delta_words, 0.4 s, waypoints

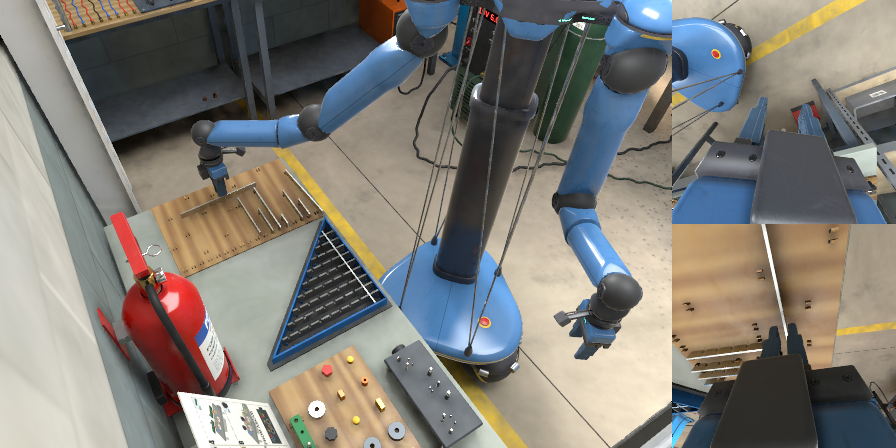R -378 1105 1093, 1 100 0, -53 1 85, 13. L 555 1077 546, 0 100 0, -10 0 -100, 46. Base. Camera 1154, -1 76 65, 100 2 0

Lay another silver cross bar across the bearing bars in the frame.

R left 1 down 22 tipaway 0 L right 0 B500500500
